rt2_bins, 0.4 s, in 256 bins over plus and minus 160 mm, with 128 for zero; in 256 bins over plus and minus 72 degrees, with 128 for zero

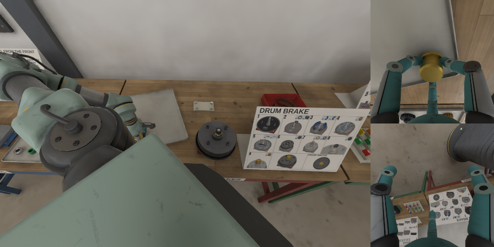R 363 -405 459, 0 0 -100, 0 100 0, 142, tips 0 -82 147, 71 41 147, -71 41 147. L 154 493 30, 0 0 -100, -27 -96 0, 41, tips 0 26 145, 24 -16 147, -27 -14 147. Base. Head 48 54. Camera 72 54 682, 39 44 -81, 74 -67 0

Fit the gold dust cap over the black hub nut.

0 128 128 128 128 128 128 0 128 128 128 128 128 128 128 128 128 128 129 141 128 128 128 209 128 128 128 128 128 128 128 128 128 128 128 128 128 128
